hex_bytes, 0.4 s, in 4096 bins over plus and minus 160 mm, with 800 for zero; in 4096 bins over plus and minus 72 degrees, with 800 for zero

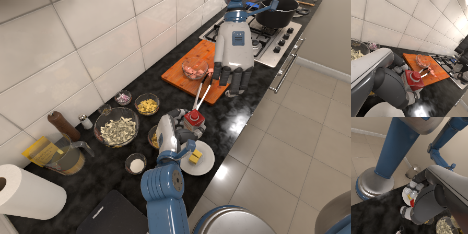R 193 444 443, 1 100 0, -2 0 -100, 39, tips 22 36 176, 34 97 178, 9 97 178, -14 57 94, -31 56 84. L 66 536 353, 69 46 56, 64 -1 -77, 48, tips 22 -30 176, 29 -98 178, 5 -100 178, -18 -101 173, -39 -97 155. Camera 693, 0 82 57, 100 0 0

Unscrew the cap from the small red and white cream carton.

7A38648BB7FD8009C6B5C8008008008008008008008008008008008008008008008B6832C247F1804811C147EF801801800800800800800800800800800800800800
